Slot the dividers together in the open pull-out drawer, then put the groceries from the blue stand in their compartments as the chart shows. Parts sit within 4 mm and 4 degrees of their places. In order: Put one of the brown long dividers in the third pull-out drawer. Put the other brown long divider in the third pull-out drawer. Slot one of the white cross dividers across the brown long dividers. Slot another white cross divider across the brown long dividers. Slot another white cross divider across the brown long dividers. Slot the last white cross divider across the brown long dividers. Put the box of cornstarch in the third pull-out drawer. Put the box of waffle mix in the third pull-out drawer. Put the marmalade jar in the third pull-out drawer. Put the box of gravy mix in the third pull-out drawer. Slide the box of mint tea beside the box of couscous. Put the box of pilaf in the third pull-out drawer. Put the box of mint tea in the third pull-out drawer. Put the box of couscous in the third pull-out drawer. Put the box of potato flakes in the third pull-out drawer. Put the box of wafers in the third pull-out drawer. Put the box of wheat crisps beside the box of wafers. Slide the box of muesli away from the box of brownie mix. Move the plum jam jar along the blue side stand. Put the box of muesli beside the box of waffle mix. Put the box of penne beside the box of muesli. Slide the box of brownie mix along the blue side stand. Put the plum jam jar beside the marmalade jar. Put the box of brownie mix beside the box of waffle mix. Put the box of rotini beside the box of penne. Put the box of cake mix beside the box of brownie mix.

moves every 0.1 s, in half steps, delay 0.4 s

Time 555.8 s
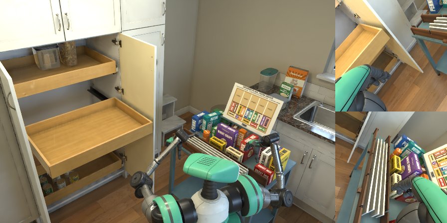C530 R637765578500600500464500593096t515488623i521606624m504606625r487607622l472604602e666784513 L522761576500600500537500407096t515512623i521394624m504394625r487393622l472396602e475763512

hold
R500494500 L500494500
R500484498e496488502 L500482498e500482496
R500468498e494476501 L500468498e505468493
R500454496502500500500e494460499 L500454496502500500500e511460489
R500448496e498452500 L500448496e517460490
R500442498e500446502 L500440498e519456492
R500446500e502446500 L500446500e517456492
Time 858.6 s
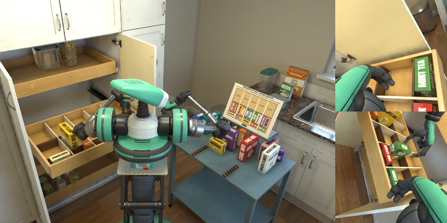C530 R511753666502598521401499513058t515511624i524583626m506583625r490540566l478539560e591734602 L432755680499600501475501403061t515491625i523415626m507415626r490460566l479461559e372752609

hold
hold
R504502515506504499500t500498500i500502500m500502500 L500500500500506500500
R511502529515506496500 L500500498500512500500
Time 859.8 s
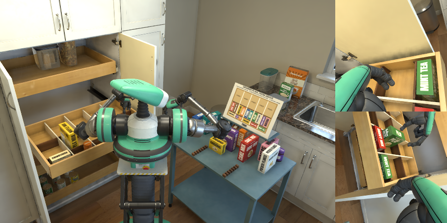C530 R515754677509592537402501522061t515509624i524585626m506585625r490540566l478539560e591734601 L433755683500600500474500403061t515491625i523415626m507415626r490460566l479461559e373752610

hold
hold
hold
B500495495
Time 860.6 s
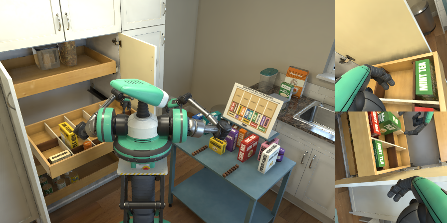C530 R518755683514587548404501526061t515509624i524585626m506585625r490540566l478539560e592735600 L433755683500600500472500404061t515491625i523415626m507415626r490460566l479461559e373752610

B499453447
B499448442
B499444438
B499441435
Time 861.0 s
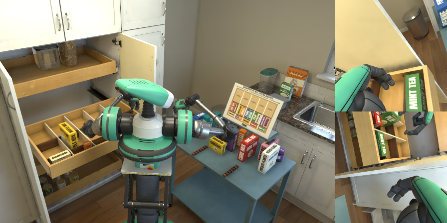C530 R537755680518587547406501534061t515509624i524585626m506585625r490540566l478539560e602735593 L452755686500600500464500407061t515491625i523415626m507415626r490460566l479461559e384752617

B499441433
B499442435
B499445438
B500450444
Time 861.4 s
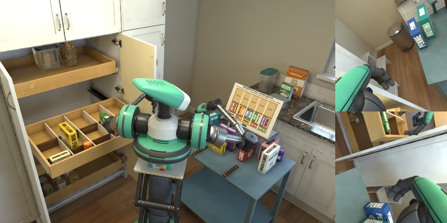C530 R577755667525587543413501549061t515509624i524585626m506585625r490540566l478539560e625735572 L494755688500600500449500414061t515491625i523415626m507415626r490460566l479461559e414752630

R494498499500500500500 B500456450
B500463459
B500471468
B501481479
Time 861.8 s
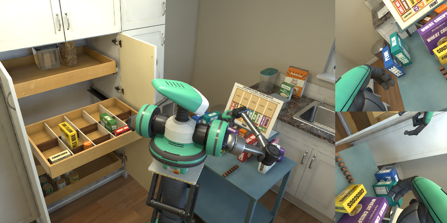C530 R621755644533587537424500566061t515509624i524585626m506585625r490540566l478539560e651735537 L544755680500600500433500426061t515491625i523415626m507415626r490460566l479461559e458752641

B501491489
hold
hold
hold
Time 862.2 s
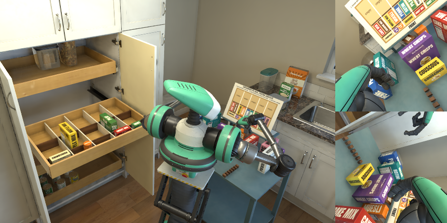C530 R639755630536587534431500572061t515509624i524585626m506585625r490540566l478539560e658735523 L566755673500600501426500432061t515491625i523415626m507415626r490460566l479461559e475752642

hold
hold
hold
hold
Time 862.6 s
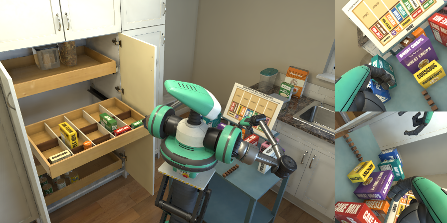C530 R640755630537587534432501573061t515509624i524585626m506585625r490540566l478539560e660735519 L567755674500600500426500433061t515491625i523415626m507415626r490460566l479461559e479752643

hold
R522510505 L520512504t500499500m499501500
R548522506 L547528510t500494500i500502500m499503499r500500499l500500499
R573534509 L573540513t500498500i500501500m500501500r501500500l500501500
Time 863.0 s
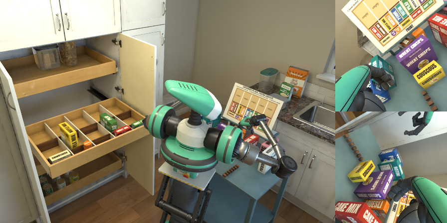C530 R641755629536587534432500573061t515509624i524585626m506585625r490540566l478539560e660735519 L568755673500600501426500433061t515491625i523415626m507415626r490460566l479461559e479752643

R587538510502498502500 L585546516500498500500t500501500r500500501l500500501
R593542511 L588550518m500499500r500500501l500500501
R591542511500498500500 L588552518
R589542512500498500500 L586552518502498498500
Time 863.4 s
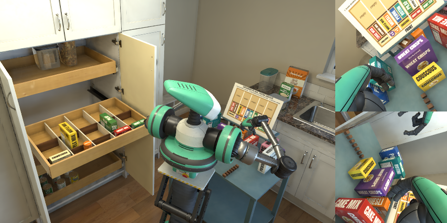C530 R646758630537587534432501573061t515509624i524585626m506585625r490540566l478539560e660735519 L573759674500600500426500433057t515488625i523416626m506416625r490460565l479461559e482753643

R589542512 L586552518
R591542513502498500500 L583556516
R591542511 L573558515
R583546510 L547556510500498498500
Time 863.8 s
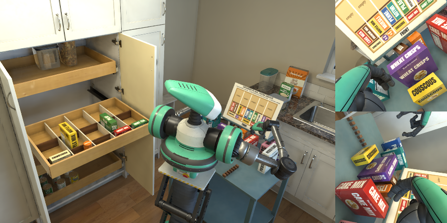C530 R665767632535587534431500572061t515509624i524585626m506585625r490540566l478539560e659736518 L592769678499600499426499432059t515490625i523416626m506416625r490460566l479461560e496755643

R572550508 L524548505
R545548507 L506528501
R522542505
R506526501 L498500500502500498500
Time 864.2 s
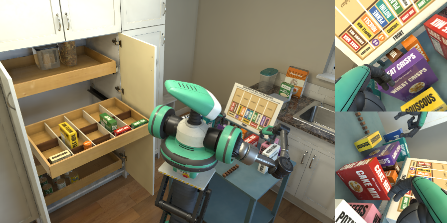C530 R684776634535587535430499571061t515509624i524585626m506585625r490540566l478539560e658741524 L608781681500600500427499432060t515490625i523416626m506416625r490460566l478461560e509755641

R500510498
hold
hold
hold
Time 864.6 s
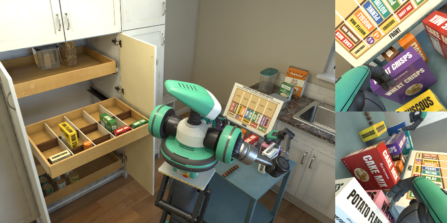C530 R693786635535587535430500571061t515509624i524585626m506585625r490540566l478539560e657744530 L609786681500600500427500431060t515490625i523416626m506416625r490460566l478461560e512756639

hold
R504520498 L500524498
R509540495 L500550496
R508550497 L503566494
R504546498 L502562496500502500500
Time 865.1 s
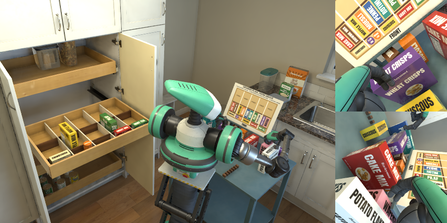C530 R693786635535587535430500571061t515509624i524585626m506585625r490540566l478539560e657745530 L609786681501600500427501431060t515490625i523416626m506416625r490460566l478461560e511757639

R500542500 L500558498
R500536500 L498554498
R500522500 L500550500500500500500
L500548500
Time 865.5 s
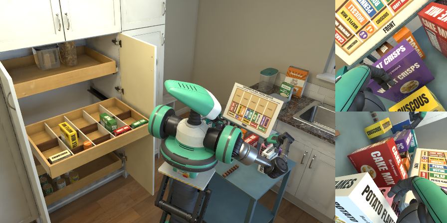C530 R694794635535587535430500571061t515509624i524585626m506585625r490540566l478539560e655747531 L610795680501600500427501431060t515490625i523416626m506416625r490460566l478461560e511759637

L500546500
L500542500
L500526500
hold
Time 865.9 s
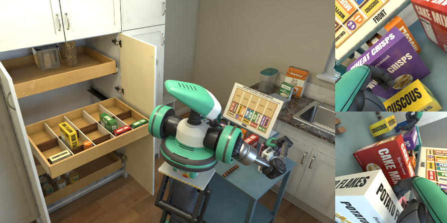C530 R694800634536587535430500571061t515509624i524585626m506585625r490540566l478539560e654749532 L610806680500600500427500432060t515490625i523416626m506416625r490460566l478461560e511762635

hold
hold
hold
Rt500503500i500498500m500497500 Lt500497500i500502500m500503500
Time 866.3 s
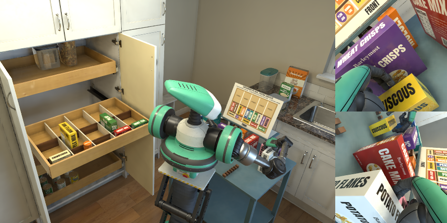C530 R694800634536587535430500571061t515509624i524585626m506585625r490540566l478539560e654749532 L610814680500600500427500432060t515490625i523416626m506416625r490460566l478461560e512763633

Rt500505500i500495500m500495500 Lt500495500i500504500m500505500
Rm500495500 Lm500505500
Rt500504500i500495500m500495500 Lt500496500i500505500m500505500
Rt500504500i500495500m500495500 Lt500496500i500505500m500501500
Rt500501500i500499500m500499500 Lt500501500i500501500m500499500
Rt501517498i499493499m500493498r500500498l500500499 Lt500485498i500507499m500507499r500500498l500500499
Rt502534492i499485498m500486496r500500497l501500497 Lt502469492i499515497m500516496r500500497l501500497
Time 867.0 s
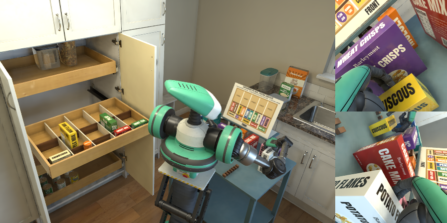C530 R694800634536587535430500571054t515513624i524581626m506581625r490540566l478539560e654749532 L610814680500600500427500432052t515486625i523419626m506420625r490460566l478461560e512763633

Rt504544485i498479495m499479493r500500497 Lt504457485i498522495m499522493r500500497
Rt504541486i498479495r500500497l501501497 Lr500500497l501499497
Rt504543485i498476494m499476492r500500497l501501497 Lt504458484i498524494m499523492r500500497l501500497
Rt504542485r500500497 Lr500500497l501500498
Rr500500497l500500498 Lr500500497l500500498
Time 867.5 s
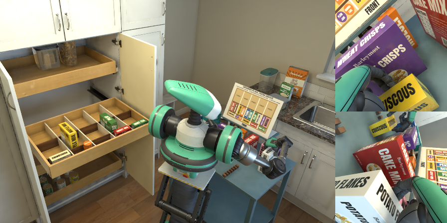C530 R694800634536587535430500571048t515516624i523579626m506579625r490540564l479539558e654749532 L610814680500600500427500432047t515483624i524422625m506422625r490460565l479461559e512763633

hold
Rr500501497l500500498 Lr500499497l500500498
hold
R500494500 L498494500l500499498
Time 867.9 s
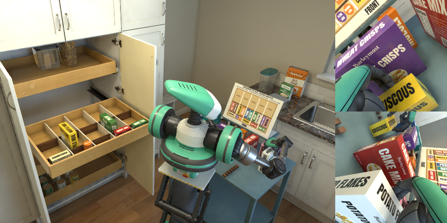C530 R694800634536587535430500571046t515517624i523578625m506578625r490540560l479540554e654749532 L610814680500600500427500432045t516482624i523422625m506422625r490460561l479461555e512763633

R500478500m500478493r500501499l500501499 L500476500e495492509
R500454500 L500452500r499499499e494486515
R498426498 L500424500
R498408496r499501499l500501499 L500406498r500499499l500499499
R498400496 L500396498
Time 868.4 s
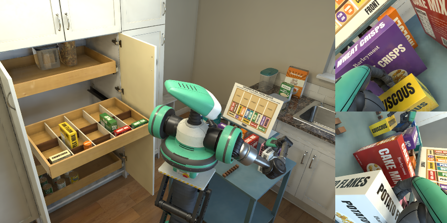C530 R694800634536587535430500571045t515517624i523578625m506577625r490541557l479540552e654749532 L610814680500600500427500432045t516482624i523422625m506422625r490459558l479460552e512763633

R498398496e517464494 L500394500
R498396498e516462498 L500394500r499499499
R498396498 L498392502
R490398497 L492392501500498500500
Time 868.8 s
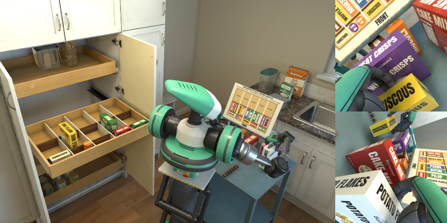C530 R694787635536587535430500571045t515518624i524577625m507577625r490541557l478541551e656745530 L610801680501600500427500432045t516482624i523422625m506422625r490458557l478459551e511760636

R479402493500498500500 L482398500500496500500
R453418486500492500500 L452418498500492500500
R428438479500488500500 L420440499498486502500
R404462475500486500500 L397466500498482502500
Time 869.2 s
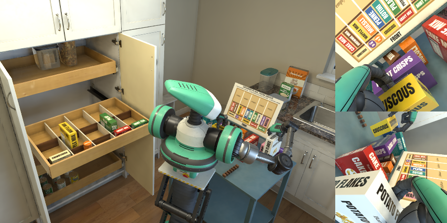C530 R694767634536587535430500572045t515518624i524577625m507577625r490542556l478542551e659738530 L610779680501600500427501432045t516482624i524422625m506422625r490457556l478459551e512755640

R397474472500486500500 L387482501500480500500e417512504
R395482472500486500500e501482454 L385492501500480500500
R397484472500486500500 L385492501500480502500
R397484472500484500500 L387492501498480502500
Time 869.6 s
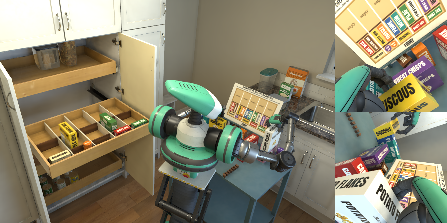C530 R684750632534587537426500567045t515518624i524577625m507577625r490542556l478542551e661733525 L599761680500600500432500427045t516482624i524422625m506422625r489457556l478459551e505752644

R397484472500484502500 L387494501498480502500
R399484472500484502500 L387494501498480502500
R402484474500486502500 L391492501500480502500
R420486479500488500500 L411494500500484502500
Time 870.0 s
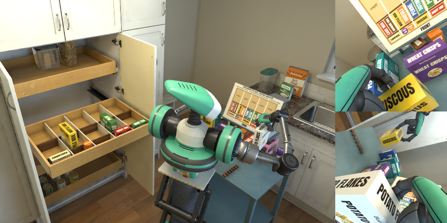C530 R662746627530586540420500560045t515517624i524577625m507577625r490542556l478542551e661729517 L575760681501600501443501418045t516482624i524422625m506422625r489457556l478459551e486754643

R441490485500492500500 L436496501500488502500
R471494491 L466498500
R490498497500498502500 L488498501
hold
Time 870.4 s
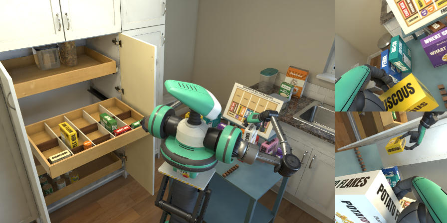C530 R644743622526586543415500552045t515517624i524577625m507577625r490542556l478542551e661727514 L556759682501600500454500411045t516482624i524422625m506422625r489457556l478459551e473754640

hold
hold
B500501505
B501502514
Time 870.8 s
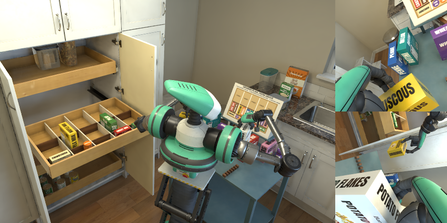C530 R636742620524586544413500549045t515517624i524577625m507577625r490542556l478542551e661727513 L547758682500600500458500409045t516482624i524422625m506422625r489457556l478459551e466753637

B503504526
B504506536
B504508546
B504509555
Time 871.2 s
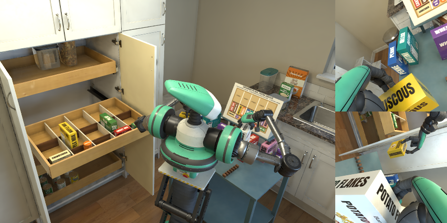C530 R635742621524587544412499548045t515517624i524577625m507577625r490542556l478542551e661727514 L546758682500600500459500409045t516482624i524422625m506422625r489457556l478459551e466753637

B505510563
B506511570
B507513576
B507514581
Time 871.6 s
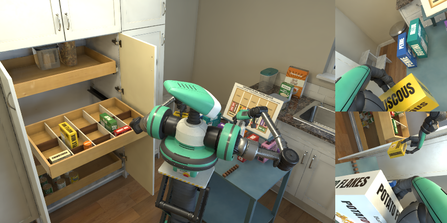C530 R628742632519587546408499540045t515517624i524577625m507577625r490542556l478542551e663727528 L533758684500600500468500405045t516482624i524422625m506422625r489457556l478459551e457753632

B507514584
B507514585
B507514585
B507514583
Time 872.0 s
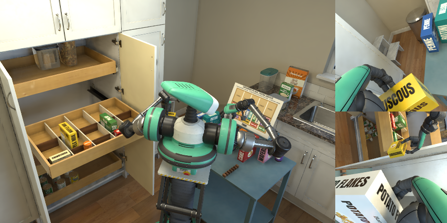C530 R608742651510587549402499521045t515517624i524577625m507577625r490542556l478542551e662727556 L505758684500600500487500401045t516482624i524422625m506422625r489457556l478459551e440753618

B507514581
B507513576
B506512571
B505510563
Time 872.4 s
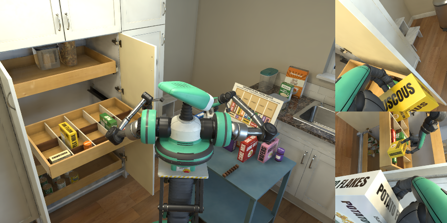C530 R578742670498587550400499497045t515517624i524577625m507577625r490542556l478542551e654727590 L470758677500600500511500401045t516482624i524422625m506422625r489457556l478459551e424753597

B505509555
B504507546
R504496498 B503506537
B502504526
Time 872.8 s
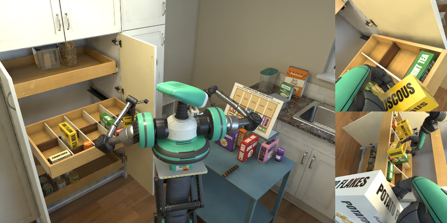C530 R548742680487587548403500475045t515517624i524577625m507577625r490542556l478542551e640727619 L441758664500600500532500405045t516482624i524422625m506422625r489457556l478459551e413753576

B502503515
hold
hold
hold
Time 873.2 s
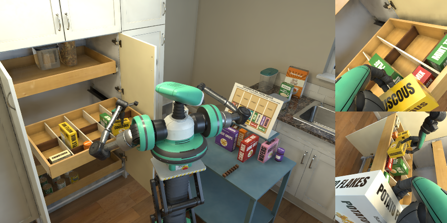C530 R528742683480587546408500461045t515517624i524577625m507577625r490542556l478542551e627727637 L424758651500600500546500411045t516482624i524422625m506422625r489457556l478459551e409753559

hold
hold
hold
L478502495500494500500
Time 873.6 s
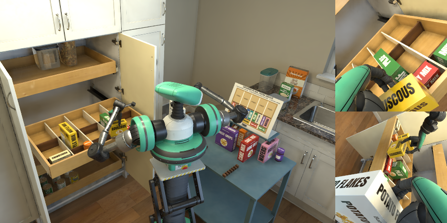C530 R525742683480587546408500460045t515517624i524577625m507577625r490542556l478542551e625727638 L422758649500600500547500412045t516482624i524422625m506422625r489457556l478459551e409753558

L457506491500488500500
L433512484500484500500
L421514483500482500500
L418514482500480502500
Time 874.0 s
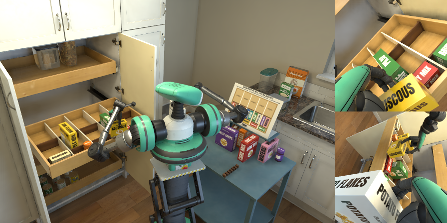C530 R525742683479587546408499460045t515517624i524577625m507577625r490542556l478542551e626727638 L422758649500600500547500412045t516482624i524422625m506422625r489457556l478459551e409753558

L423514483500480502500
L439512487500484502500
L457506491500488502500
L479502493
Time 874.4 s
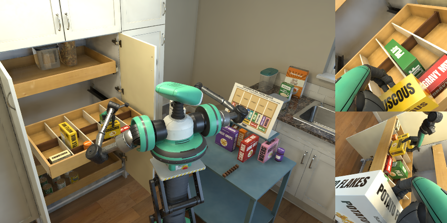C530 R525742683479587546408499460045t515517624i524577625m507577625r490542556l478542551e626727638 L406762647500600500559500419045t516482624i524422625m506422625r489457556l478459551e407751551

L492498497
hold
hold
hold
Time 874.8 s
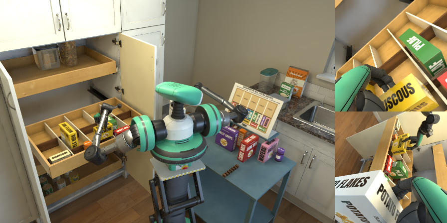C530 R525742683479587546408499460045t515517624i524577625m507577625r490542556l478542551e626727638 L397764645500600499566500425045t516482624i524422625m506422625r489457556l478459551e407751549

hold
hold
L502496498t503458484
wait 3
L502524500500498500500
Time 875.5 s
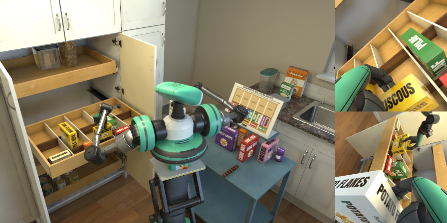C530 R525742683479587546408499460045t515517624i524577625m507577625r490542556l478542551e626727638 L396764645499600499566500425045t516482624i524422625m506422625r489457556l478459551e407750548

L502550500500496500500
L502570500
L500572500
L500570500
L500562498
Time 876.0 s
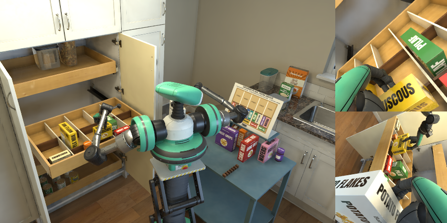C530 R525742683479587546408499460045t515517624i524577625m507577625r490542556l478542551e626727638 L396765645499600499566500425045t515482624i524422625m506422625r489457556l478459551e407751548

L500550498
L502536498
L502518500
hold
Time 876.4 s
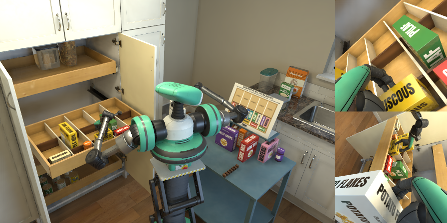C530 R525742683479587546408499460045t515517624i524577625m507577625r490542556l478542551e626727638 L396780645499600499567500426045t515482624i524422625m506422625r489457556l478459551e410755544

hold
hold
L500504500t502467490i498518496m500517495
Lt501488498i499506499m500506499
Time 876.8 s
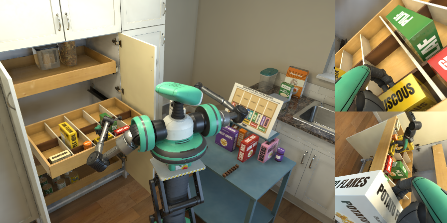C530 R525742683479587546408499460045t515517624i524577625m507577625r490542556l478542551e626727638 L396788645499600499567500426045t515482624i524423625m506422625r489457556l478459551e411757543

Lt500501500i500499500m500499500
Lt500501500i500499500m500499500
Lt500501500i500498500m500498500
Lt500501500i500498500m500498500
Lt500506500i500494500m500495500r500501501l500501501
Lt501508500i500494500m500494500r501503503
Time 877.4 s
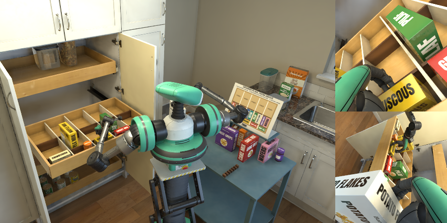C530 R525742683479587546408499460045t515517624i524577625m507577625r490542556l478542551e626727638 L397788645499600499567500426048t515484624i523421625m506421625r489457556l478459551e411757543

Li500497500m500497500r500502506l501502505
Lt501508500i500501500m500501500r500501504l501501504
Li500503500m500503500r500500503
Lt500508500r500499504l500500502
